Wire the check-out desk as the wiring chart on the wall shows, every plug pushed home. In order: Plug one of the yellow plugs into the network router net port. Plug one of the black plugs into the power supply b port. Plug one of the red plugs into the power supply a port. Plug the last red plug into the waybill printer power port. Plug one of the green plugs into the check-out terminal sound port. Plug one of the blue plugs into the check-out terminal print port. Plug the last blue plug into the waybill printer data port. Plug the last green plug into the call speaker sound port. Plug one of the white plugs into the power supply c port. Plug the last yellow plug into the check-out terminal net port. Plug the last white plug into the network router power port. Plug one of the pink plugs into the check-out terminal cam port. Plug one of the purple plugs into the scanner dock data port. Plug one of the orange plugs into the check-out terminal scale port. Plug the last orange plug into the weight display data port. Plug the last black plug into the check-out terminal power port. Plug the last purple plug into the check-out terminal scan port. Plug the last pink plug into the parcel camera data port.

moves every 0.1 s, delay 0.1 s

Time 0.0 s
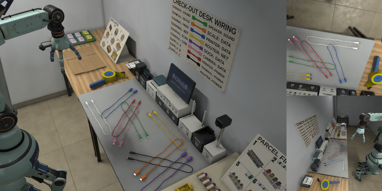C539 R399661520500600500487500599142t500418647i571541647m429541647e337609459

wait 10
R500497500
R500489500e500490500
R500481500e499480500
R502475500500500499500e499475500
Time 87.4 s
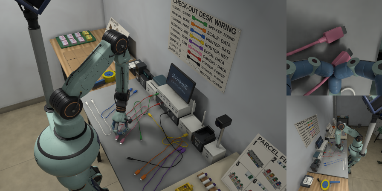C539 R462773495487587452405475482002t500490631i507504628m492506631e466631518

R500488500t500504498i499499500
R500491500
R500495500
hold
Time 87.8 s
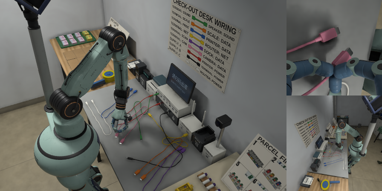C539 R462768495487587452405475482002t500491632i507504629m492506632e463627516

hold
R501490499500499500500
R503480498
R511474494500497500500
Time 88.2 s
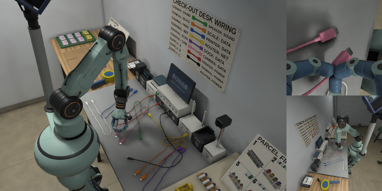C539 R462765495487587452405475481002t500491632i507504629m492506632e462625515

R520472491499494500500
R527473489499492500500t500505497i498499499m506495495
R532476488500491500500i497498499m507494495
R536482489499491500500t500506497i496498498m508494494
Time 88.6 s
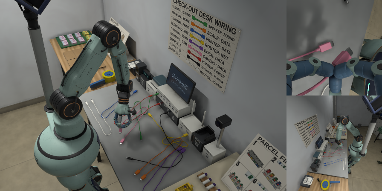C539 R470754491491587451407475474002t500491632i507504629m492506632e458615506

R538490491499490500500t500506496
R541499494499489500500t500507496i495498497m509493493
R542505495499488499500
R542510496500488499500
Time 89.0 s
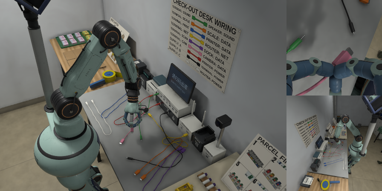C539 R487749487497587450412475461001t500491632i506504629m493506632e461614499

R540513496500489499500
R534522496500489499500
R527531497500490499500
R519535499500492499500
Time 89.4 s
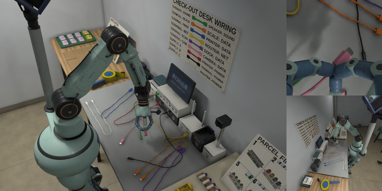C539 R504755484506587450419475446001t500491632i506504630m493507633e470621499

R512534499500494500500
R506530499500496500500
R503525500
R501519501501499499500
